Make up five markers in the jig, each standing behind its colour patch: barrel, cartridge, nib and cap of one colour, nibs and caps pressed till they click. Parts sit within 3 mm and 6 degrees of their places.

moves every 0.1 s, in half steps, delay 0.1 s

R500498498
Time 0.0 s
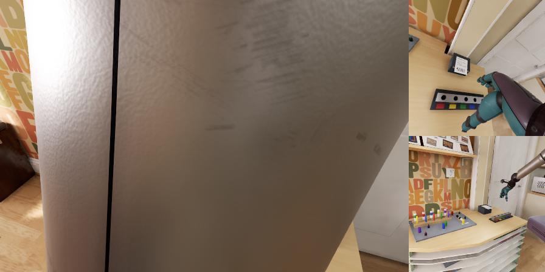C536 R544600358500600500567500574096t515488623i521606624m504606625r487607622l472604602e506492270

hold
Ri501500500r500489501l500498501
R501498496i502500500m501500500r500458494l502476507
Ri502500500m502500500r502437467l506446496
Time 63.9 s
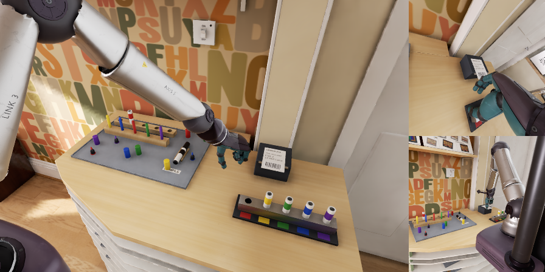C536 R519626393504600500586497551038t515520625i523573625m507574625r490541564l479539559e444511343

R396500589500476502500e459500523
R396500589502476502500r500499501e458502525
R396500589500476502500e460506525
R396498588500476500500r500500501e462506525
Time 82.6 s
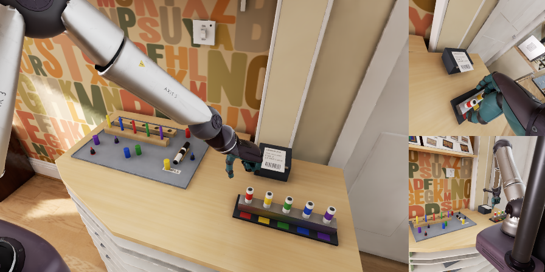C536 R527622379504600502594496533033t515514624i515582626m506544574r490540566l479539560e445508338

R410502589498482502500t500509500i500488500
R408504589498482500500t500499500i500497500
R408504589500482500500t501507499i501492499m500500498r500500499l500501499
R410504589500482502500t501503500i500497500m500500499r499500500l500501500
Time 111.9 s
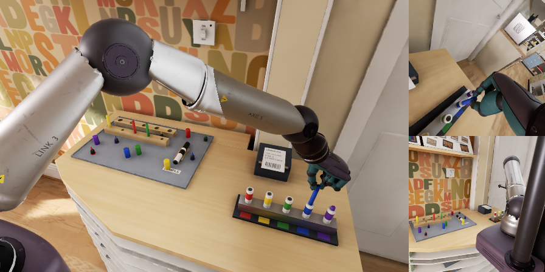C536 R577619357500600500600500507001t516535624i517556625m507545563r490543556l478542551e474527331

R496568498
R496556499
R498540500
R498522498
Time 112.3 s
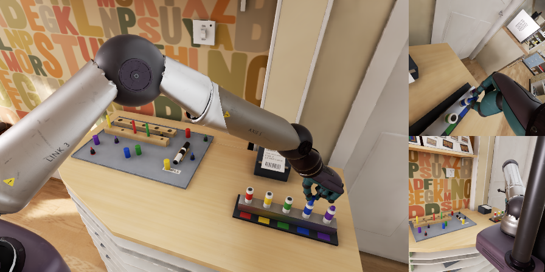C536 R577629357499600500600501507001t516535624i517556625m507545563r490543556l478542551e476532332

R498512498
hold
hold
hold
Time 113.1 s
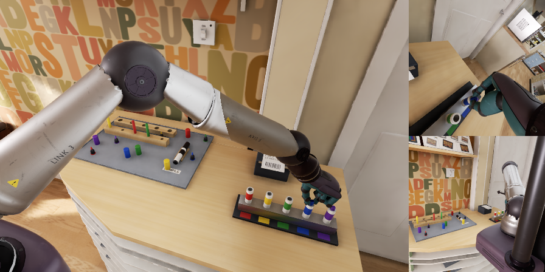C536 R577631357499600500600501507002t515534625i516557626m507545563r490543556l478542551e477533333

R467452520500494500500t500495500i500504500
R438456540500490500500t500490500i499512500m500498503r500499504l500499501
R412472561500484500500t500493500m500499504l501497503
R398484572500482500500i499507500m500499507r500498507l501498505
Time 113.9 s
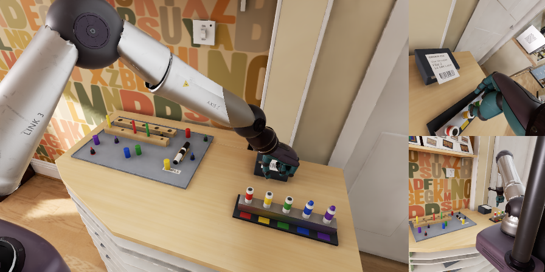C536 R549624378500600500597500525017t515524624i515569626m507544571r490541564l479539557e458518340

R387500578500478500500l500500502
R389500579500478500500m499500502r500499501l500500502
R389498579500480502500m499500502r500499501
R389500579500480502500m500500502
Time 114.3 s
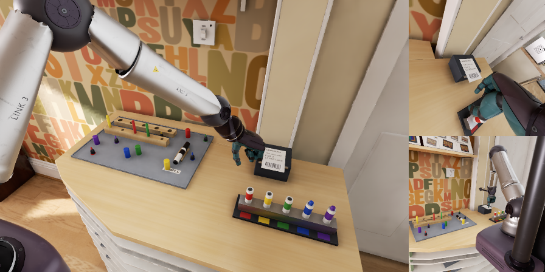C536 R532624391500600500593500536017t515524624i515569626m506544573r490540565l478539559e449515344

R389498579500480500500
R387500576500480500500
R387500576500480500500
R389500577500480500500
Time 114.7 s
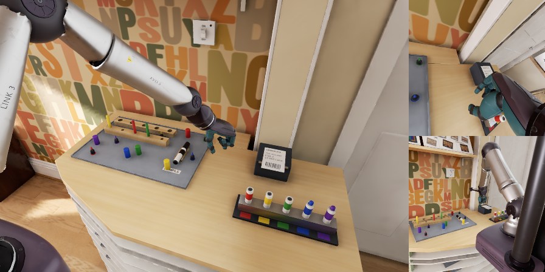C536 R509624407500600500588500548017t515524624i515569626m507544574r490540566l478539559e434513351

R391500579500480500500
R389500579500480500500
R389500577500480500500
R389500577500478500500
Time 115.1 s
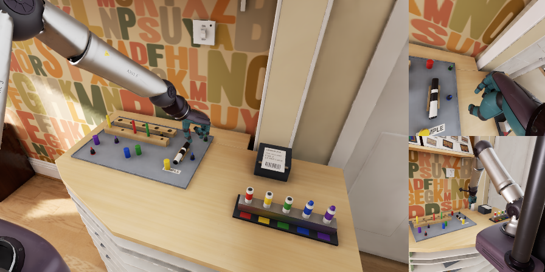C536 R490624422500600500581500559017t515524624i515569626m507544574r490540566l478539559e423514355

R389500577502478502500
R391500579502480502500
R391500577500480500500
R389500577500480500500
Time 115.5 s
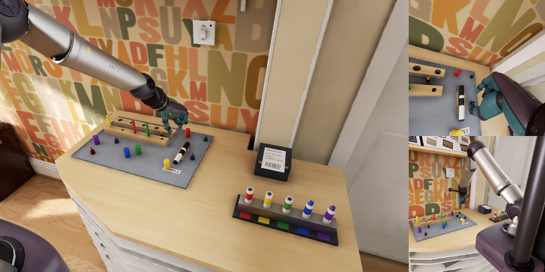C536 R470625436500600500573500569017t515524624i515569626m507544574r490540566l478539559e414517358

R389500577500480500500
R392500575502480500500e467524518
R403502568502482500500e473526519
R418506558500484500500
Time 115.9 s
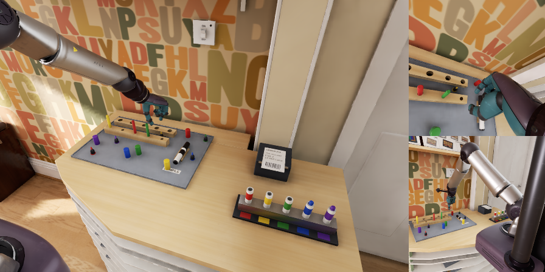C536 R451625451500600500564500577017t515524624i515569626m507544574r490540566l478539559e407521362

R442514541500488500500
R460520527
R480520512502496500500
R493514505
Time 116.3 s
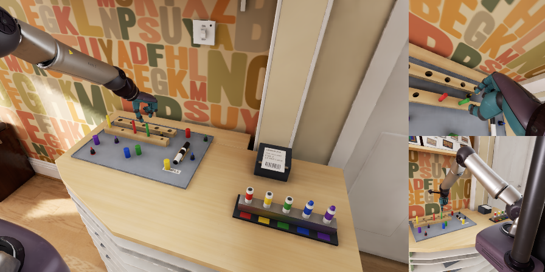C536 R442628457500600500559500581017t515524624i515569626m507544574r490540566l478539559e404525365

R500508498
hold
hold
hold
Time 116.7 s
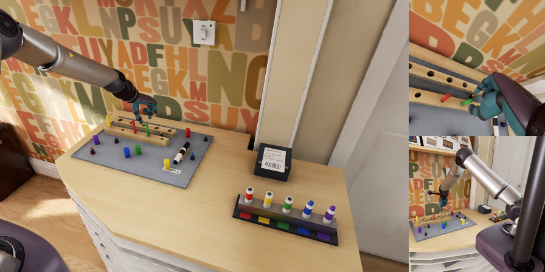C536 R442629457500600500559500581017t515524624i515569626m507544574r490540566l478539559e404526365

hold
hold
R504498499
R504498497
R504498497
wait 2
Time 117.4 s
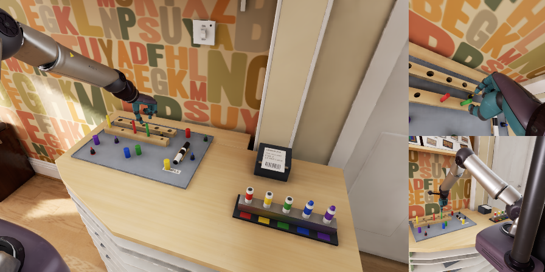C536 R443629457500600500559500581017t515524624i515569626m507544574r490540566l478539559e404526365

R502508496
R502518496
R502528496
R502528498
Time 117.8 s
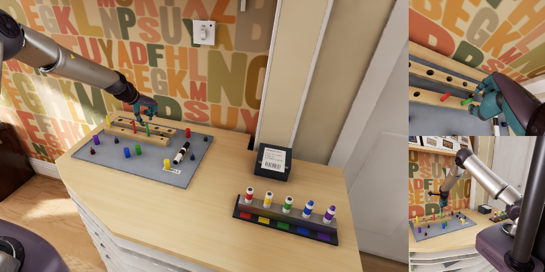C536 R443632457500600500559500581017t515524624i515569626m507544574r490540566l478539559e404527366

R500522498
R500514498
hold
hold
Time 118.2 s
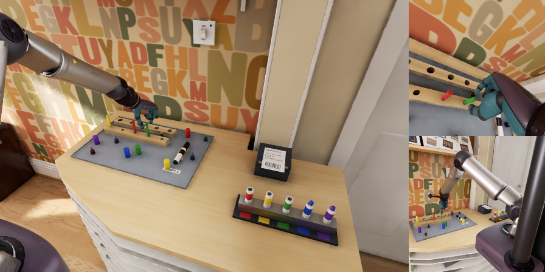C536 R443636457500600500559500581017t515524624i515569626m507544574r490540566l478539559e404529367

hold
Rt500505500i500494500
hold
Rt500505500i500493500
Rt500505500i501493500
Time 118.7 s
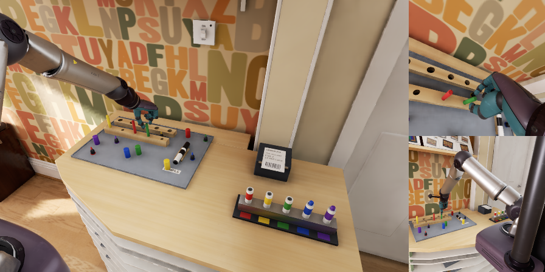C536 R443636457500600500559500581009t515529624i515563626m507544574r490540566l478539559e404529367

Ri501493500
Rt500505500i501493500
Rt499505500i500493500
Rt500501499i500497499
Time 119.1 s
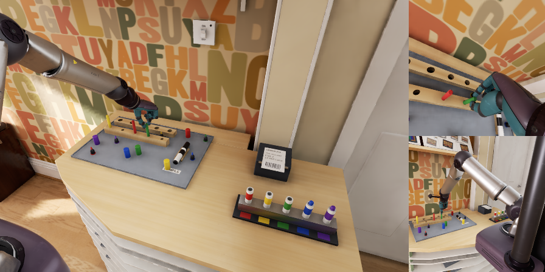C536 R443636457500600500559500581002t515533625i516557627m507544574r490540566l478539559e404529367

Rt500505498i501493497m500500499r500500499l501500499
Rt501510496i502490495m500500497r500500497l501500497
Rt501513496i502489496
R502490498m500500497r500500497l501500497
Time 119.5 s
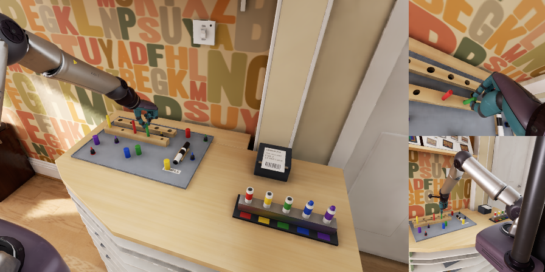C536 R443636457500600500559500581001t515533624i516555625m507544572r490540564l479539558e404529367

R502478498t501511497m500500497r500500497l501500498
R502458496m500500497l500500498
R503442494m500500497r500500497l500500498
R516428486500504500500
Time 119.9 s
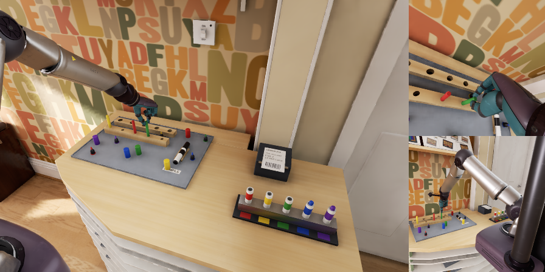C536 R443630457500600501559500581001t515534624i516555626m507544568r490540560l479539554e404526365

R532424474500506500500m500500497r500501497l500501498
R560438453500512500500
R583456434500516502500t502511497m500500497l500501498
R598474424500520502500m500500497r499501498
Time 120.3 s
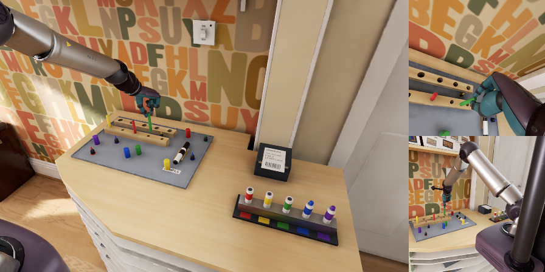C536 R450619452500600501563499578001t515534624i516555626m507544566r490541558l479540553e406519360

R603482420500520500500
R603486420500520500500
R603488418498522500500m500501499r500502499l500501499
R603488418498522500500
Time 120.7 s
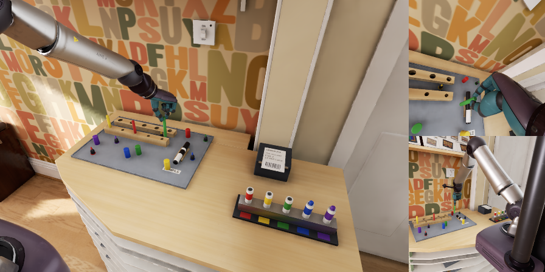C536 R470616436500600501573500568001t516534624i516556626m507544563r490542556l478541551e413512354

R601488418500522500500
R601486420500520500500
R603486418500520500500
R603488418500520500500
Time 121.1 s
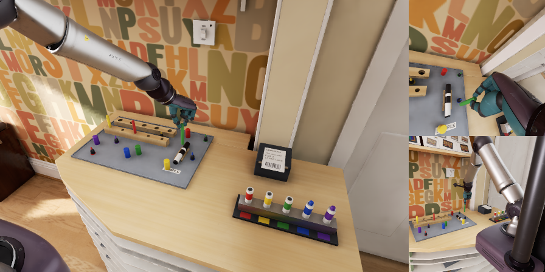C536 R488614421500600500581500558001t516534624i516556626m507545563r490543556l478541551e420509350

R603486418500522498500
R601488420500522498500
R601488420500522500500
R603486420500520500500
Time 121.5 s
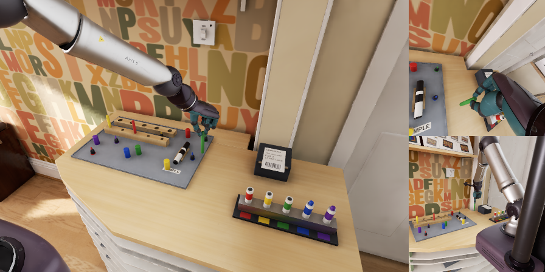C536 R504612409500600501588499548001t516534624i516556626m507545563r490543556l478541551e426507347

R603486418500520500500
R601486418500520500500
R601488420500522500500
R601488420500522498500
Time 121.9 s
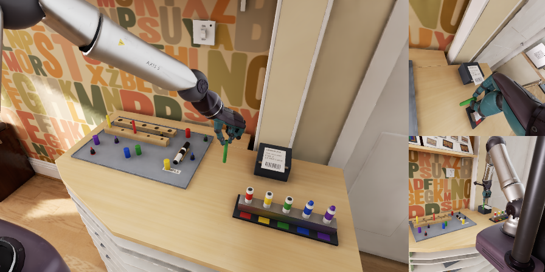C536 R522610394500600501593500536001t516534624i516556626m507545563r490543556l478541551e436507342

R601488420500522498500
R601486420500520498500
R601486418500520500500
R601486418500520500500
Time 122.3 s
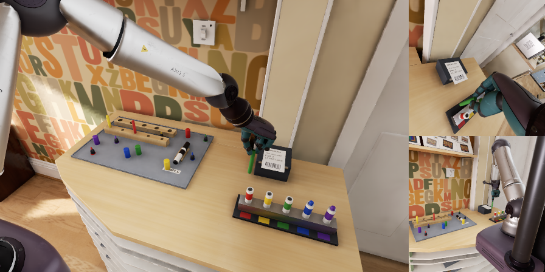C536 R540608380501600501597499524001t516534624i516556626m507545563r490543556l478541551e445509339

R599488420500522500500
R590492429500520498500
R576498439500516498500
R554508455500512500500
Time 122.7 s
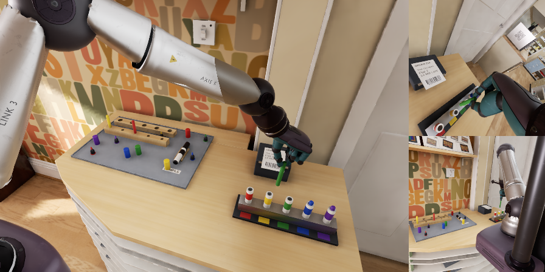C536 R558606366501600500599499511001t516534624i516556626m507545563r490543556l478541551e455512336

R536514470
R516516484500504500500
R505512493
R501508496
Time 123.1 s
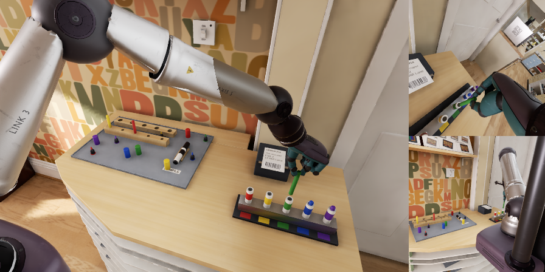C536 R564609361500600500600500507001t516534624i516556626m507545563r490543556l478541551e461516335

hold
hold
R498498500
hold
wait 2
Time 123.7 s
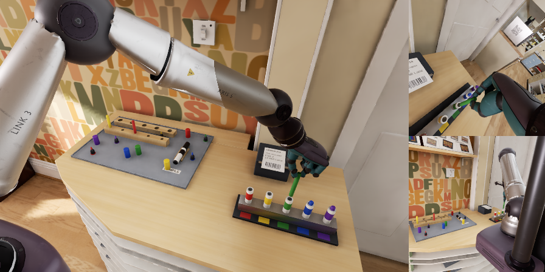C536 R564610361500600500600500507001t516534624i516556626m507545563r490543556l478541551e461517335

R496498499
R494498499
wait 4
R498500500500500498500
R498502498501500496500
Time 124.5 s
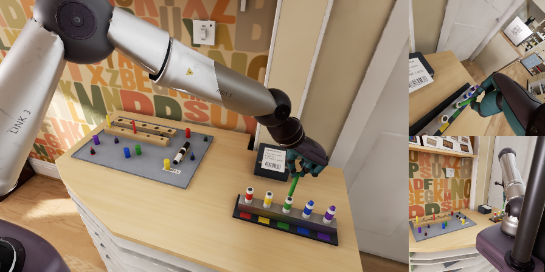C536 R564610361500600500600500507001t516534624i516556626m507545563r490543556l478541551e461516335

R498504498
R498506498
R498506500
R498508500
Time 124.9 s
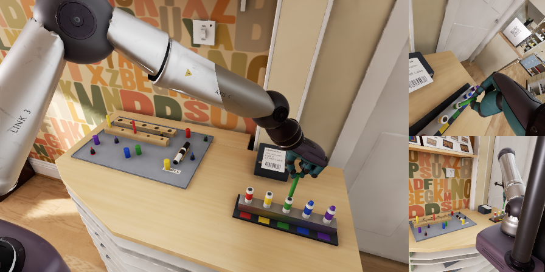C536 R564611361502600501600498507001t516534624i516556626m507545563r490543556l478541551e461517336

R498508498
R498508498
R498506498
R498506498
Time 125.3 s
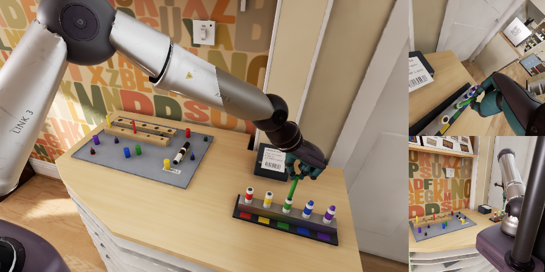C536 R564613361502600501600498507001t516534624i516556626m507545563r490543556l478541551e461517336

R498504498
R498506498
R498506500
R498508500
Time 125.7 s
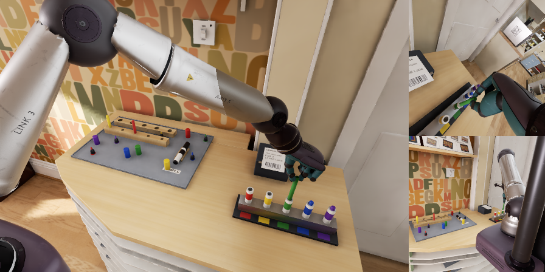C536 R564614361502600501600498507001t516534624i516556626m507545563r490543556l478541551e461518336

R498508500
R498508498
R498506498
hold
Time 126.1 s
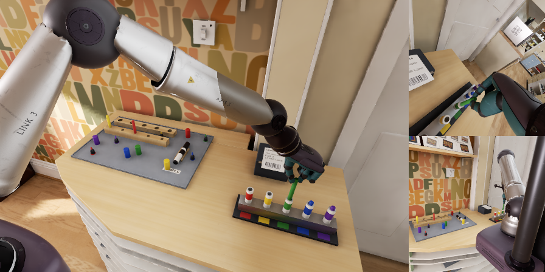C536 R564616361502600501600498507001t516534624i516556626m507545563r490543556l478541551e462519337

hold
hold
R496516499
R496538499
R498562498
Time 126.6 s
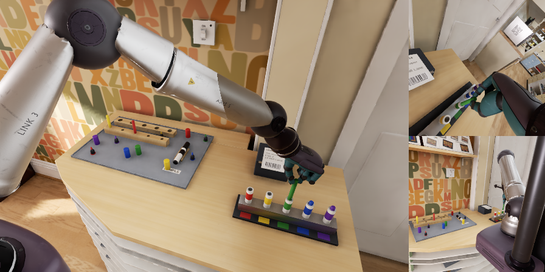C536 R564617361502600501600498507001t516534624i516556626m507545563r490543556l478541551e462519337

R498570498
R498562498
R498546500502500498500
R498528500
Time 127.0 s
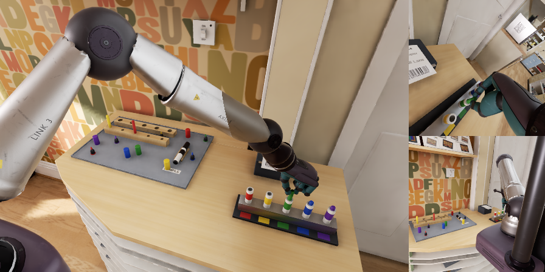C536 R564629361502600500600498507001t516534624i516556626m507545563r490543556l478541551e466526340

R498516498
hold
hold
hold
